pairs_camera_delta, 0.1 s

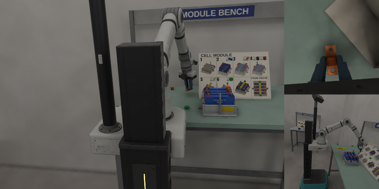R 312 -47 1648, 21 88 43, 68 19 -71, 21. Base. Camera 532, -6 -95 -31

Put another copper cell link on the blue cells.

position x=-7 y=-45 z=-29 rotation rx=-0.2 ry=-1.0 rz=-0.1 grip=-21 | base forward=+0 left=+0 turn_left=+0.0
